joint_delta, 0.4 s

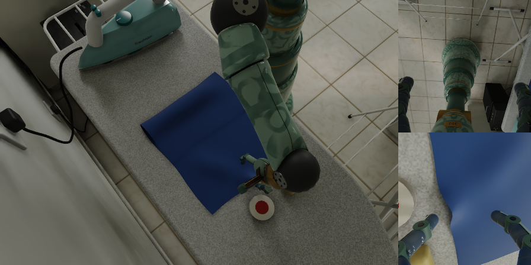R joints 62 61 -75 51 -100 87 -5, 345 -477 924, -29 -6 -96, -95 9 28, 45, tips 0 -28 96, 0 28 97. L joints 110 14 -78 89 -72 106 -10, 357 -25 1234, 0 0 -100, 0 -100 0, 83, tips 0 50 96, 0 -49 97. Torso joints 477. Camera 383 -651 1533, -27 23 -94, 63 77 1

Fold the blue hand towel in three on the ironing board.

R483468492457492472450501t500500500i500500500
